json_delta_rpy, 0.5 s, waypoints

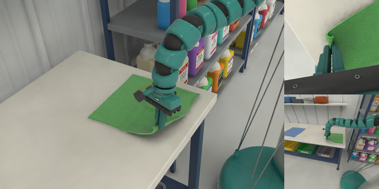R 656 196 55, 12 7 -99, 51 -86 0, 5. Camera 831 920 769, -13 -77 -62, -98 21 -5

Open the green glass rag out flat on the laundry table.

{"arm": {"position": {"x": -0.6, "y": 1.8, "z": -27.3}, "rotation": {"roll": 0.6, "pitch": -1.1, "yaw": 3.2}, "grip": 0.34}}
